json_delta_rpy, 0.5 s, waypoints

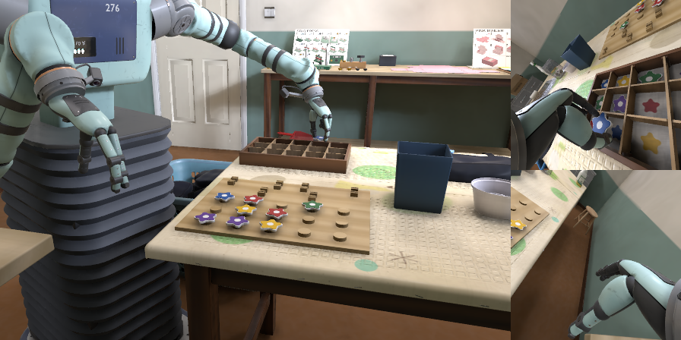R 419 -196 171, 0 0 -100, 100 0 0, 81, tips 13 -10 103, 18 89 104, 3 89 105. L 322 562 60, 0 0 -100, -96 28 0, 21, tips 12 -16 104, 13 -62 105, 6 -37 53. Base. Camera 936 -476 364, -61 73 -32, 77 64 0

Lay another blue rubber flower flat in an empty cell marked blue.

{"right": {"position": {"x": 0.6, "y": -0.8, "z": -0.5}, "rotation": {"roll": 0.1, "pitch": 0.0, "yaw": 0.1}}, "left": {"position": {"x": -1.5, "y": -1.3, "z": -6.0}, "rotation": {"roll": -2.1, "pitch": 1.1, "yaw": 1.3}, "grip": 0.08, "thumb": {"thumb_x": 0.4, "thumb_y": -7.6, "thumb_z": -1.1}, "index": {"index_x": 0.2, "index_y": 7.4, "index_z": -1.1}, "middle": {"middle_x": 0.0, "middle_y": 0.0, "middle_z": 0.1}}, "base": {"forward": 0.1, "left": 0.1, "turn_left": 0.0}}
